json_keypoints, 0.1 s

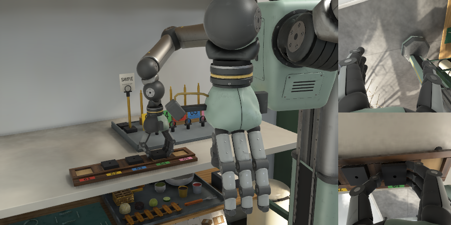R 372 -279 40, -1 1 -100, -97 -26 1, 46, tips 0 -32 144, 23 31 146, 0 31 146, -23 31 146. L 332 450 284, 0 0 -100, 0 -100 0, 126, tips 0 76 145, 23 -74 147, 0 -74 147, -23 -74 147. Base. Camera 489 926 527, -13 -95 -27, -99 14 -3
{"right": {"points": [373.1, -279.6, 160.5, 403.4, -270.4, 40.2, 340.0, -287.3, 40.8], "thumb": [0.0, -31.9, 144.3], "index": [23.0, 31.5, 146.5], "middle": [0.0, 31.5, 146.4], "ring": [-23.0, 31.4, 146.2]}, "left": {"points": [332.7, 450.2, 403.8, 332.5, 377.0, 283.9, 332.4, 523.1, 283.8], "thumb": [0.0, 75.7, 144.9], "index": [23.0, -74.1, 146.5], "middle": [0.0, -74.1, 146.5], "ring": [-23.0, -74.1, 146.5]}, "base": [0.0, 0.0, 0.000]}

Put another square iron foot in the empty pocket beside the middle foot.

{"right": {"points": [372.8, -279.5, 159.4, 395.9, -272.1, 39.2, 347.0, -285.2, 39.6], "thumb": [0.0, -6.7, 136.0], "index": [23.0, 16.5, 143.0], "middle": [0.0, 17.0, 142.9], "ring": [-23.0, 16.9, 142.8]}, "left": {"points": [332.7, 450.4, 403.7, 332.4, 377.2, 283.8, 332.4, 523.3, 283.6]}}
